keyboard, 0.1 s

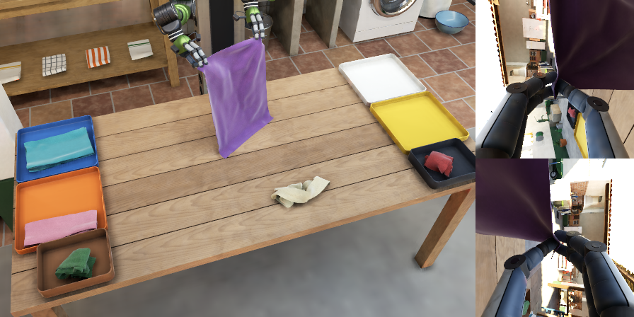R -137 988 1364, 65 22 -73, 14 -98 -16, 0, tips 0 -5 146, 12 7 147, -12 7 148. L 81 989 1546, 20 22 -95, -5 97 22, 0, tips 0 8 146, 12 -4 147, -12 -5 147. Base. Camera 1393, 0 74 67, 100 0 0

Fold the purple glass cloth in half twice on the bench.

R> a3 r9 s9 k1 l1 L> a5 r9 s7 k1
